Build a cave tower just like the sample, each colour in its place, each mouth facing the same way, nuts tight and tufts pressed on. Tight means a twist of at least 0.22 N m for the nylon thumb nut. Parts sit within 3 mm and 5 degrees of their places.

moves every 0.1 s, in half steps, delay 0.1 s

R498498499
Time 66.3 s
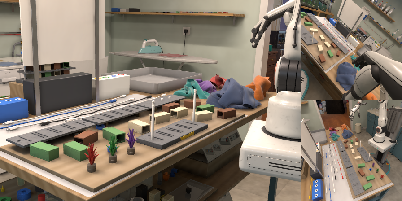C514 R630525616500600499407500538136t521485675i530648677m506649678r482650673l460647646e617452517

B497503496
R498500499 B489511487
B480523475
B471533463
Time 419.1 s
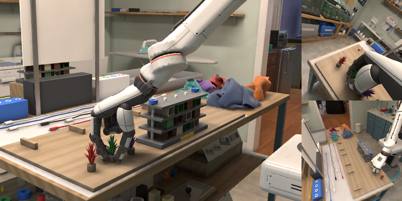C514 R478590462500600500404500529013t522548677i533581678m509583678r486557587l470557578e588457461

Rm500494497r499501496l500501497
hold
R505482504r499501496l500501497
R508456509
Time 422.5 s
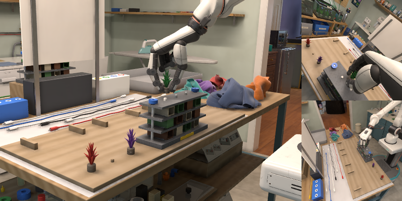C514 R514554515500600500404500528012t522548676i534581677m509583678r485561579l469559572e627450459

R499498487
R497498473
R499500472
R498504476t499512497i499496499m500492497
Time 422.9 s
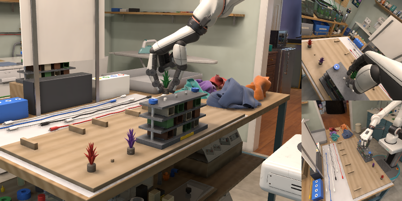C514 R514554511500600500404500528012t522548676i534581677m509583678r485561579l469559572e629451458

R499506484t499510497i499497499m500493497
R499508492
R500508497
R501510498
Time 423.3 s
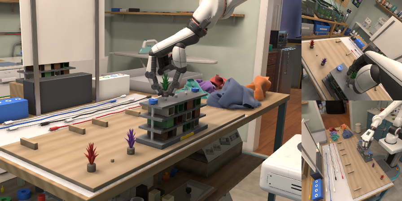C514 R513556509500600500404500528013t521548676i533581677m509583678r485561579l469559572e629451458

R503510500
R502510501
R502508501t500511497
Rt500512497i499496499m499492497
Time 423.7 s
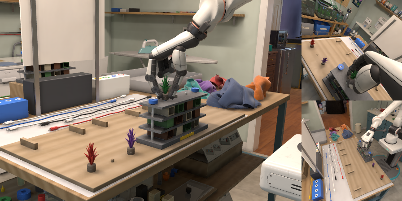C514 R513558509500600500404500528013t521548676i533581677m509583678r485561579l469559572e628450459

hold
hold
R500504500
R502508501
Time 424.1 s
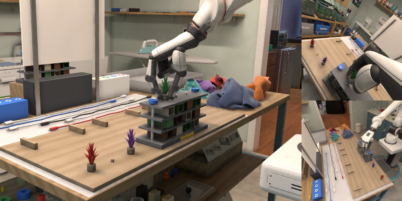C514 R513558509500600500404500528012t521548676i533581677m508582678r485561579l469559572e628450459

R502510501
R500510500t500515495m500492496
R501510498t501516495i499495499m500491496
hold
hold
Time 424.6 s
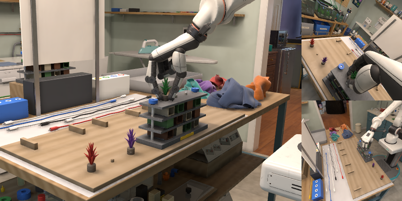C514 R513559509499600500404499528012t521548676i533580678m509582677r485561579l469559572e628450459

R503502500
R503494500
hold
Rt500513496i500496498m500492496
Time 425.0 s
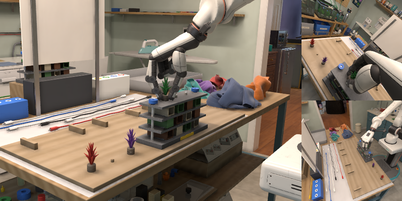C514 R513558509500600500404500528012t521548676i534580677m509583678r485561579l469559572e628451459

Rt500515495
R500496500t500516495i499495498m500491496
Rt500512497i499496499m500493497
Rt500504499i500499500m500498499
R500498500t500499500i500501500m500501500
R501498498t500499500m500501500
R501496498t500499500i500502500m500502500
R503494500t500498500i500503500m500502500
R502490501t500495500i500508500m500506500r500499502l500499502
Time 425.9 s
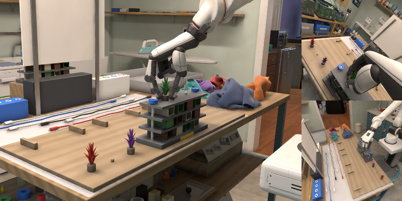C514 R513558508500600500404500528018t521545677i534583678m509586678r485561579l469559572e628450458

R502470501t500489500i500513501m500513500
R502448501t500486500i500516501m500516500r500497508l501497507
R501432498t500491500m500511500r500498506l501499504
R498434493500502500500m500504500l501498507
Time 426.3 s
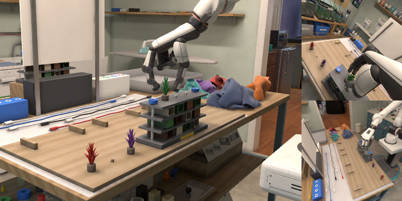C514 R513548508499600500404499528048t521532677i534600678m509602678r485558586l469557578e632451456

R485458479500504500500t500499500r501498505l501499506
R473490465498506499500
R458518446500508497500i500501500r500500503
R447532434500510500500r500501502l501500501
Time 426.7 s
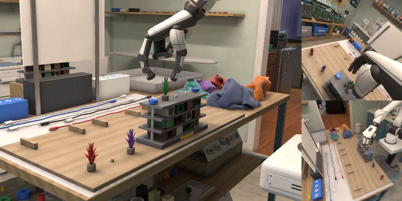C514 R508544501500600500405500532050t521531677i534602679m509602678r486556591l470556584e632451458

R440538423500512500500r500501502
R439540420499512502500r500500502
R441540422499512502500
R441540422499514502500
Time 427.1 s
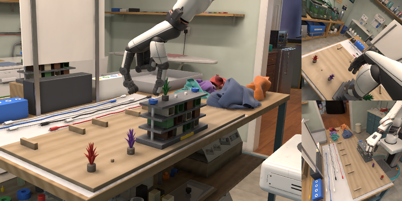C514 R494553484501600500409501541050t521531677i534602679m509602678r486557593l470555584e621450462

R439538420500514503500
R439538420499512504500
R443538423498512503500
R441540424499512502500
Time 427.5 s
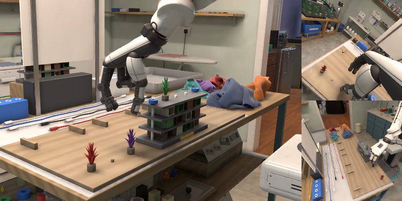C514 R481561467501600501414500551050t521531677i534602679m509602678r486557593l470555584e604452461

R441538424499512502500
R443538426499512502500
R452536437499510502500
R462530450498508503500
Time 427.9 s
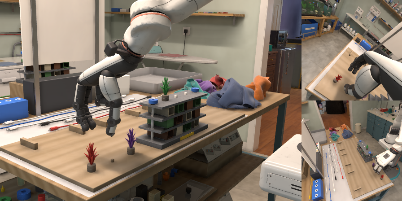C514 R468570451501600501419500558050t521531677i534602679m509602678r486557593l470555584e587457455

R481516471
R498502493499502502500
hold
hold
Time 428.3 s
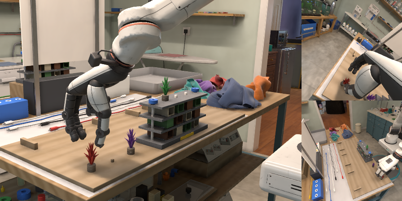C514 R465572447500600500420500560050t521531677i534602679m509602678r486557593l470555584e583459453

hold
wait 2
R502496501
hold
hold
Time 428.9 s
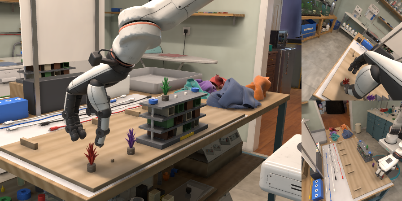C514 R465572447500600500420500560050t521531677i534602679m509602678r486557593l470555584e583459453

hold
R509514502
R510530503
R509546502
R506556502
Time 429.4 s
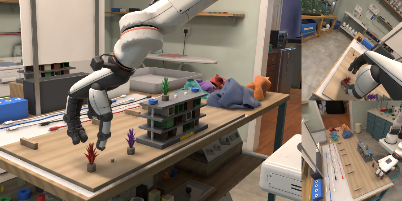C514 R466576448500600500420500560050t521531677i534602679m509602678r486557593l470555584e582460453

R504556501
R502544501
R503530500
R502516501
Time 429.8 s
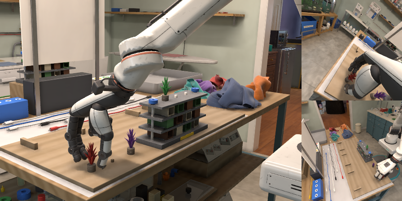C514 R467588448500600500420500560050t521531677i534602679m509602678r486557593l470555584e577463452

R502504501
hold
hold
Rt500503500i500495500m500497500
Rt500505500i500493500m500495500
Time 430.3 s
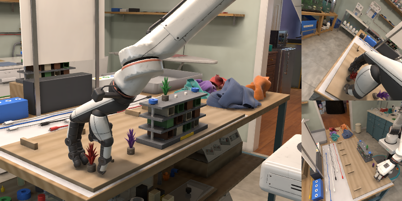C514 R467589448500600500420500560050t521531677i534602679m509602678r486557593l470555584e576463452

Rt500505500i500493500m500495500
Rt500505500i500493500m500495500
Rt500504500i500493500m500495500
Rt500504500i500493500m500495500
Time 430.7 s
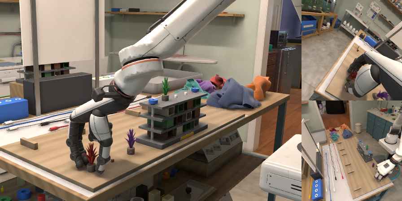C514 R467589448500600500420500560035t521537677i534592679m509595678r486557593l470555584e576463452

Rt500504500i500493499m500495500
Rt500505500i500493499m500495500
Rt500505500i500494500m500495500
Rt500505500i500495500m500495500
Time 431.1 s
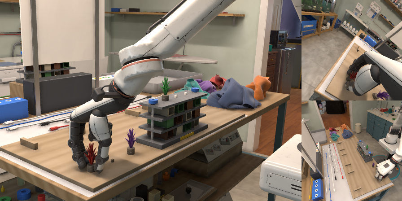C514 R467589448500600500420500560022t522543677i534583678m509589678r486557593l470555584e576463452

Rt500505500i500496500m500495500
Rt500501500i500499500m500495500
Rm500494500
Rt501506499i499496499m500499499
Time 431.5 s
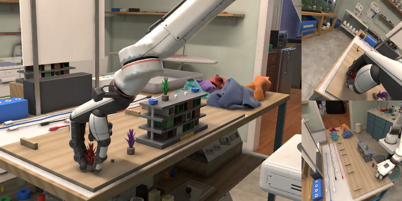C514 R467589448500600500420500560015t521545677i534581679m509583678r486557593l470555584e576463452

Rt501513497i499493498m499498498r500501497l500501497
Rt501516496i498493498m499497498r500500496l501500496
Rt501513496m500495497r500500496l501501496
R503494502t502514496i498492497m500494497r500500496l501501496
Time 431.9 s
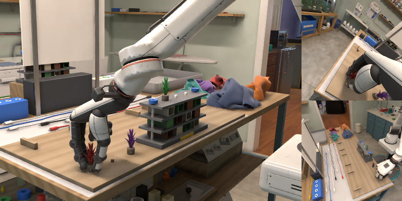C514 R467589448500600500420500560012t521547677i534580679m509583678r486557590l470556581e576463452

R510474507r500500496
R521452515r499501496l500501497
R542440534t502515496i498491497m500493498r499501496l500501497
R562438548500498500500t502514496m500494498r500501496l500501497
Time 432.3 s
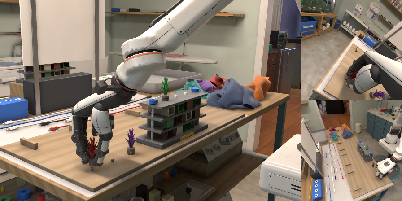C514 R469583450500600500420500560012t521548677i534579678m509582677r486557585l470558577e584459454

R572436558t502516495m499493497r500501496l500501497
R573436563t503518495i498490497m499492497l500501497
R571438565i498489496r499502498
R569438568
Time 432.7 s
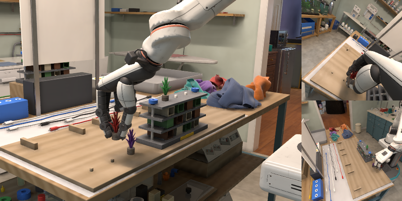C514 R484569463499600500420499559011t521548677i534579679m508582678r486558581l469559573e605452460

R568436570m500492496r499502499
R564436572
R561438572
R559438576
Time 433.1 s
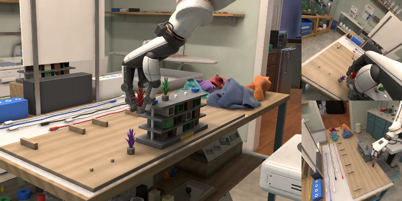C514 R498556478499600499420499559011t521548677i534578678m509581678r485560580l469559572e626450462

R559436578
R555438580
R553442584
R552452588502500497500
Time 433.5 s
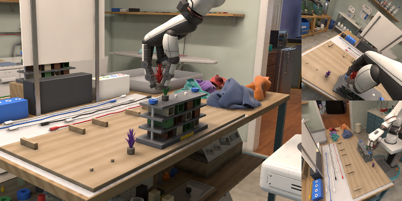C514 R510543495499600499420499559011t521548677i535578678m509581678r485560580l469559572e639452458

R550478591
R545510590
R540544587
R535562581503500500500
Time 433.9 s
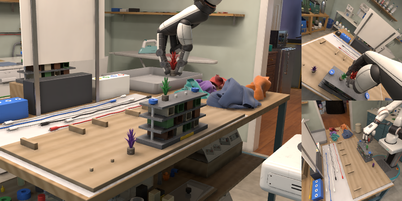C514 R520541514500600499419500559011t521548677i535578678m509581678r485560580l469559572e638452453

R524560558
R516548539
R511532523
R506516512
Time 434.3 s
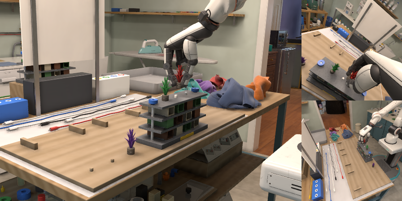C514 R525553525500600499419500559011t521548677i535578678m509581678r485560580l469559572e633451454

R505508506t503516495i497491497m500494498r500501499
R502504504t502514496i498493497m500496498
hold
R500498500i498492497
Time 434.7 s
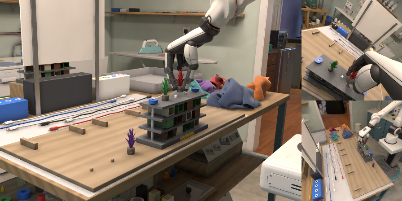C514 R526554527500600500419500559012t521548677i534579678m509582678r486561579l469559572e632451454

Rm499494498
hold
hold
hold
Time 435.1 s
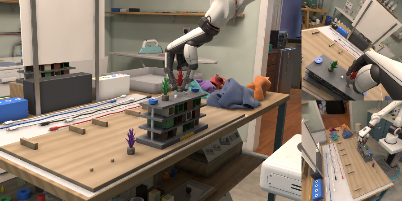C514 R526554527500600500419500559012t521548677i534579678m508582678r486561579l469559572e632451454

hold
R501500498
hold
R500500500
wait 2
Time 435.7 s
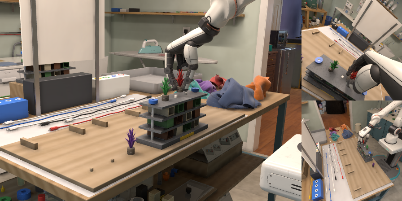C514 R525554526500600500419500559012t521548677i534579678m508582678r486561579l469559572e632451454

R496498489
R488498479
R486500475
R487500478t503515496i498490497
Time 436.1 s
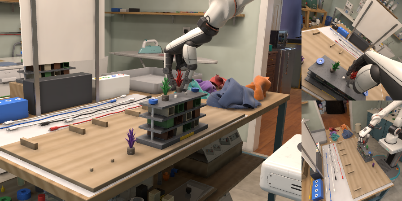C514 R524554524500600500419500559012t521548677i534579678m508582678r486561579l469559572e633451455

R492502484t503517495m500493497
R496504492t503518494i497489496m500492496
R500506497t503516495i497490496m500494497
R500508500t502513497i497491497m500495498
